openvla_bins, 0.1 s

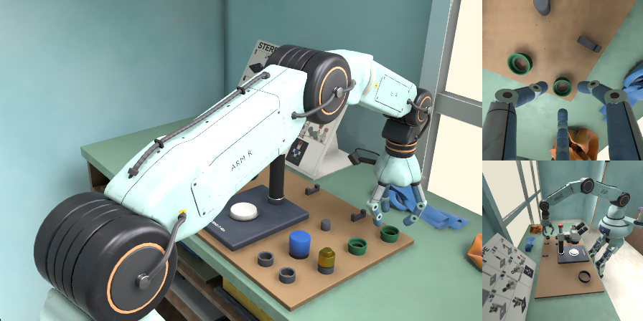R 316 116 1193, 0 89 45, 84 -24 49, 54, tips 0 -35 147, 30 18 147, -30 18 147. Base. Camera 701, 1 -90 -44

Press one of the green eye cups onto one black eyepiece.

128 129 128 128 128 129 97 128 128 128 128 128 128 128 128 128 128 128 128
